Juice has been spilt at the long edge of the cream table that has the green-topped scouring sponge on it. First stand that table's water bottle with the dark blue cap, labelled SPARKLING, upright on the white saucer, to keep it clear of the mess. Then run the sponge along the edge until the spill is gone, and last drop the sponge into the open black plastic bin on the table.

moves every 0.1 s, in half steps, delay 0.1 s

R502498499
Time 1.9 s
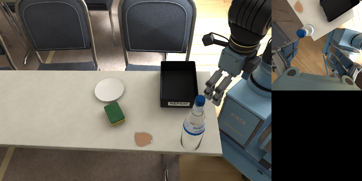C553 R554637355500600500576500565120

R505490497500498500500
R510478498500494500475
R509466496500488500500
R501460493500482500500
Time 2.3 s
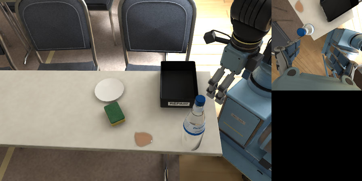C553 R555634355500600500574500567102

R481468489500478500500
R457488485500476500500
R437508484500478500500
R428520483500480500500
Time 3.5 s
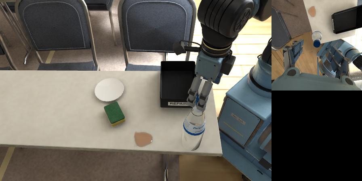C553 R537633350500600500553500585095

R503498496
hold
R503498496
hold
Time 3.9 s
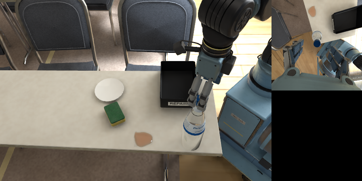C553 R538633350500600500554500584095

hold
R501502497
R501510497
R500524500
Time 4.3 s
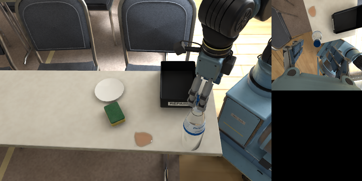C553 R538634350500600500554500584095

R498538501
R496548502
R495554503501500497500
R495552503
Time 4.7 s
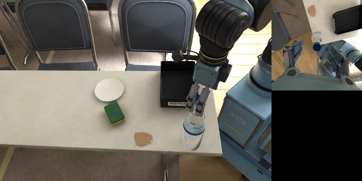C553 R537642351500600500554500584095

R496542500
R500528500
R500516500
hold
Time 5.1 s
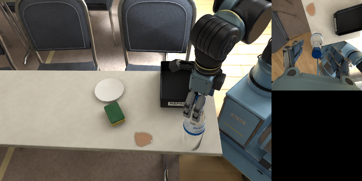C553 R536650351501600500554499584095

R501500497
R503498496500500500460
R501498497500500500460
R502498499500500500460
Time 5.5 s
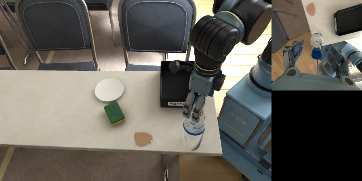C553 R536650351501600500554500584092

R502500499500500500460
R502500499500500500460
R501500497500500500460
R501498497500500500460
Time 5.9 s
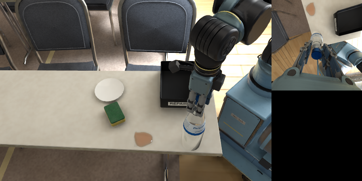C553 R536650351501600500554500584037

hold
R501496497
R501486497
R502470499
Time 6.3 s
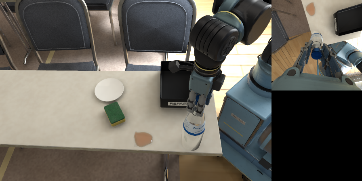C553 R536650351501600500553499584037

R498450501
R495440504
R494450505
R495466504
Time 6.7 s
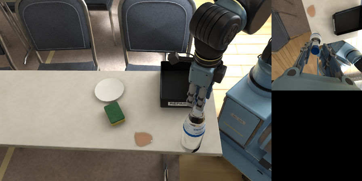C553 R535640352501600500553500584038

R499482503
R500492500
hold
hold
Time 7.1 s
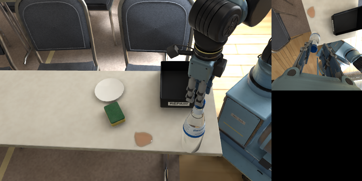C553 R534638353501600500554500584039

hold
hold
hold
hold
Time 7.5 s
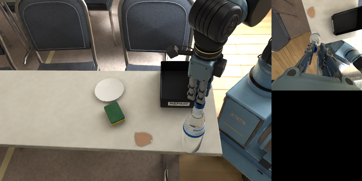C553 R534638353501600500554500584007

R501490497501500502500
R503482496501500502540
R509478487501500502540
R511482477501500502540
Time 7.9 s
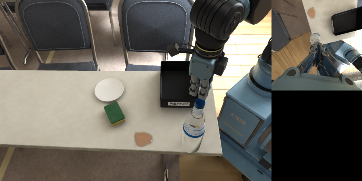C553 R535635352500600500554500584018

R512488474501500502540
R509492482500500500540
R506496490500500500540
R503498496500500500522
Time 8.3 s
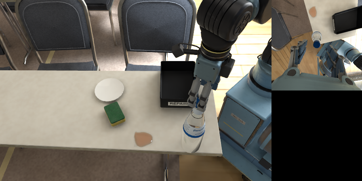C553 R537633348499600500554500584091

hold
R502500499
hold
R501506497
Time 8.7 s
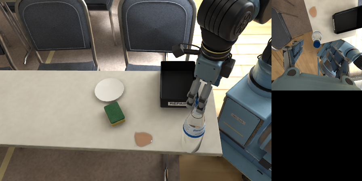C553 R537633348499600500554500584095

R501516497
R500530500
R498544501
R496552502499500498500
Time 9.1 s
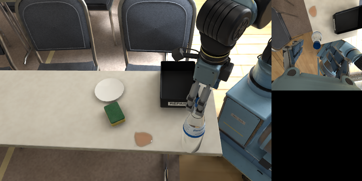C553 R536639349499600500554500584095

R498554501
R498546501
R499536498
R499522498
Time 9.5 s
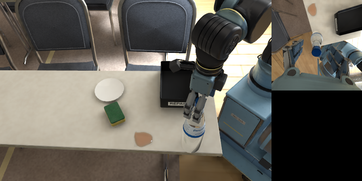C553 R536648349500600500554500584095

hold
hold
R502498499500500500460
R502498499500500500460
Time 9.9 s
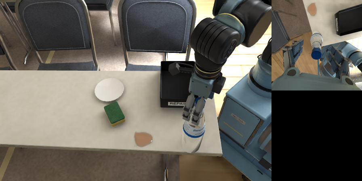C553 R536650349500600500554500584095

R501500497500500500460
R501500497500500500460
R501500497500500500460
R502498499500500500460
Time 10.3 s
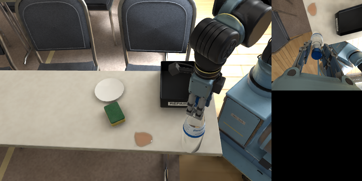C553 R536650349500600500554500584037

R501498497500500500490
R501498497500500500490
R501498497500500500490
hold
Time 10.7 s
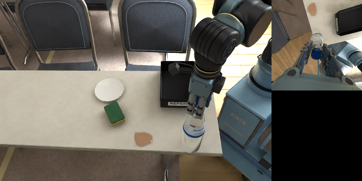C553 R535650349500600500553500585037

hold
hold
hold
R502490499
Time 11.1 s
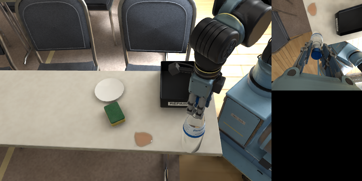C553 R535650349500600500553500585037

R501480502501500502500
R498464505
R498454510501500502490
R496452515500500500490
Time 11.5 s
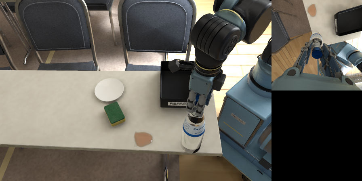C553 R535647350500600500553500585036

R495448518500500500490
R493456514
R498468510
R500484504
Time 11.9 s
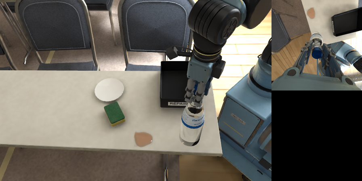C553 R534639353500600500553500585035

hold
hold
hold
hold
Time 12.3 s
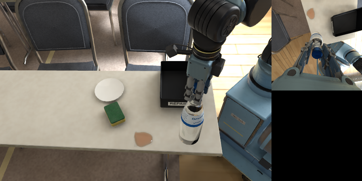C553 R533639354500600500553500585035

hold
R490484502500498500500
R477478508500494500500
R460472519500490500500
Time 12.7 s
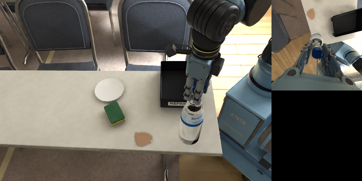C553 R531637355500600500552500585035

R448468527500488500500
R430464535500484500500
R419462543501480502500
R410464554499478503500
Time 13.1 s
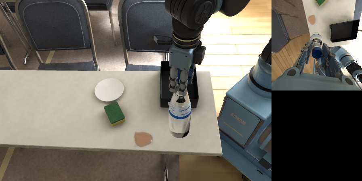C553 R520633360501600500544500590035

R407468560501478502500
R407476564500478500500
R407484566500476500500
R412494571501476502500
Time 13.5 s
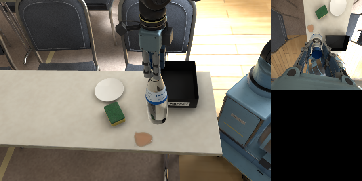C553 R499629374500600499527500596035

R413498573501476502500
R416504575501478502500
R417510577500478500500
R420512578500478500500
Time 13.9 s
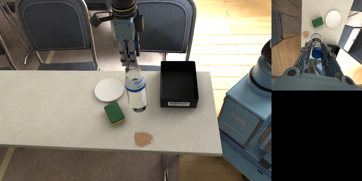C553 R481631390500600499511501599035

R420512578500478500500
R420512578501478502500
R422514577501478502500
R428516572501480502500
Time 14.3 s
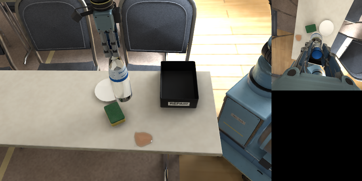C553 R465635406500600500496500600035

R437520563500484500500
R452524552502490499500
R462526540
R475520527
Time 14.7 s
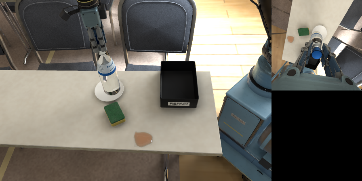C553 R454642417501600500488500599035

R483514519
R494502510
hold
hold
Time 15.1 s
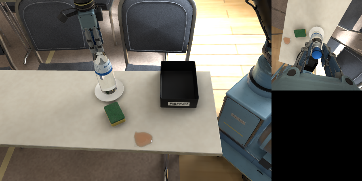C553 R451645420501600500488500599035

hold
hold
R503488496
hold
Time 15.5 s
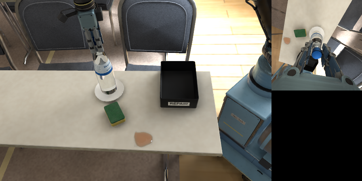C553 R451645420501600500488500599035

hold
hold
hold
R502492499
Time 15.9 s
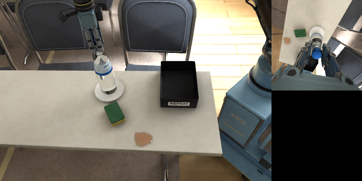C553 R451645420501600500488500599035

R502496499
R502498499
R501498497
R501500497
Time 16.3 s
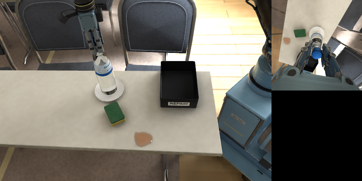C553 R451646420501600500488500599035

R501502497
R504502498
R504500498
R502500499
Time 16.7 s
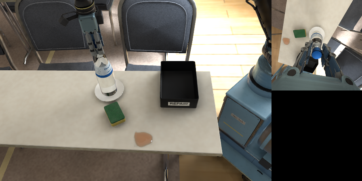C553 R451648420501600500488500599035

R502490499
hold
hold
hold
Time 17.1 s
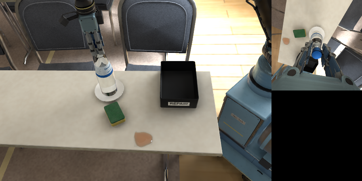C553 R451648420501600500488500599035

hold
hold
R501492497
R501502497500500500540
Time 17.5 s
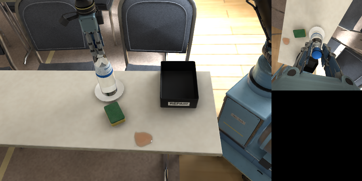C553 R451648420501600500488500599035

R501502497500500500540
R501502497501500502540
R501502497500500500540
R501502497500500500540
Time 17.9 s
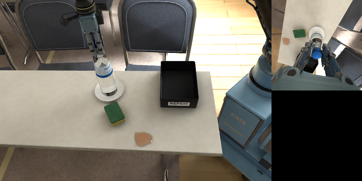C553 R451648420500600500488500599035

R501502497500500500540
R503502496500500500540
R501498497500500500540
R501498497500500500521
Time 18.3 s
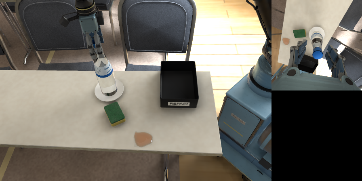C553 R451649420500600500488500599089

hold
hold
R502498499
hold
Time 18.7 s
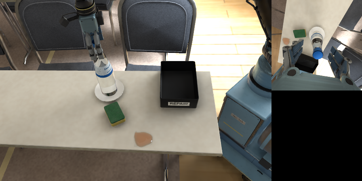C553 R451649420500600500488500599095

hold
hold
R518498500
R538498502500502500500
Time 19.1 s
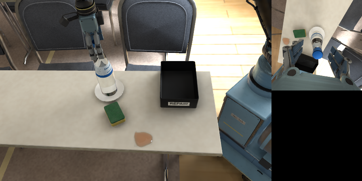C553 R452649420501600500488500599095

R566498504501504502500
R581500499500508500500
R583506483500518500500
R563518459500530500500
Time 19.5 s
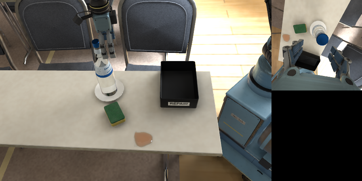C553 R466650420500600500494500600095

R537530429500544500500
R518540407499554498500
R503550394499562498500
R496560398500564500500
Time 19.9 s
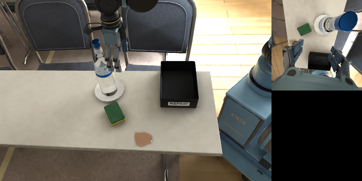C553 R471656406500600500524500597095

R487574411500566500500
R478586426500566500500
R471598448499564498500
R466604465499558498500
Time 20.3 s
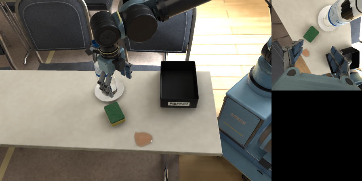C553 R468672390500600501565500576095

R463600482498552501500
R467590487498546501500
R476566491500536500500
R483544493500524500500
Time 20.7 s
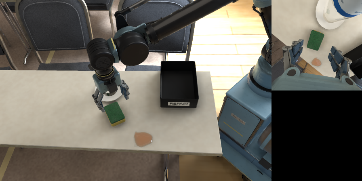C553 R461693386500600500588500547095

R493520494
R496506497500504500500
hold
R502498499
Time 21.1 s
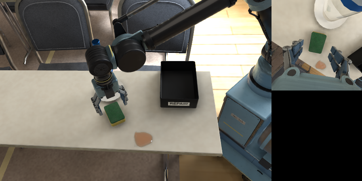C553 R459696385500600500591500542095

hold
R502506499
R502522499
R502542499
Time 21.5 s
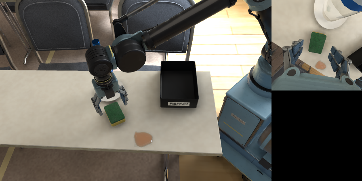C553 R460698385500600500591500542095

R502558499501498502500
R502558499
R502548499
R502530499
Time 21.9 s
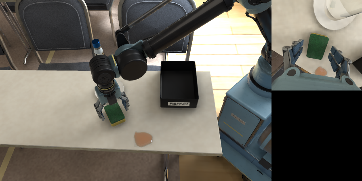C553 R460709385499600501590500543095

R502514499
hold
hold
R502498499500500500460
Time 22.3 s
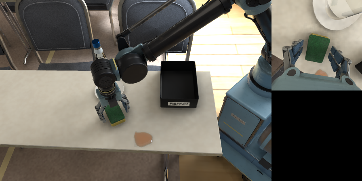C553 R460711385500600501590500543095

R502498499498500501460
R502498499500500500460
R501498497500500500474
hold
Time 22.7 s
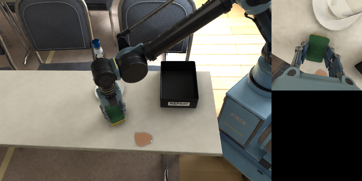C553 R460710385499600500590500543053

hold
hold
R500500500500500500495
hold
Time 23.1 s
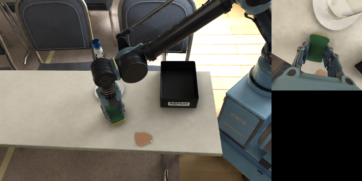C553 R460710385499600500590500543049

hold
hold
R507490486500502500500
R514478469500506500500
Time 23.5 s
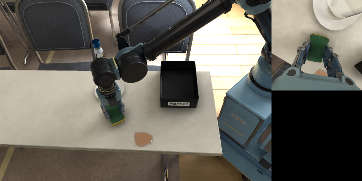C553 R460710385500600500591500542049

R526466443500512500500
R535464426500518500500
R541476410500526500500
R543494409500536500500
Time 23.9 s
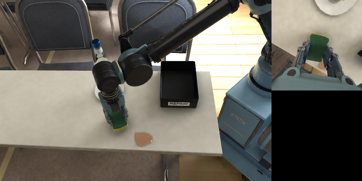C553 R466704372499600500595500531048

R536514421500542500500
R527526441499546498500
R517532461499542498500
R512530474499534498500
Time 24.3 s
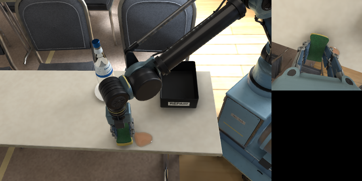C553 R472708359500600501600500502048

R508518485500520500508
hold
R501502497498502501506
hold
